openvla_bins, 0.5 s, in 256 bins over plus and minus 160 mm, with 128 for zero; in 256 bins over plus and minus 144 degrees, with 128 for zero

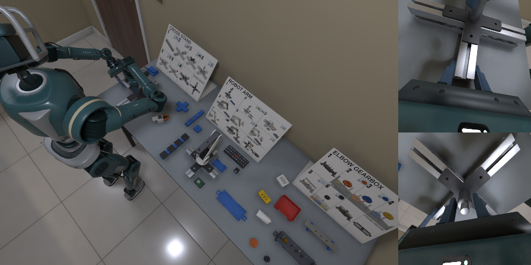R -384 -273 1320, -5 46 89, 20 88 -44, 38. L -480 -326 1414, 49 78 39, -70 62 -36, 40. Base. Camera 1158, 5 -45 -89

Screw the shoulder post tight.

129 128 128 130 117 107 85 128 128 128 128 128 128 64 128 128 128
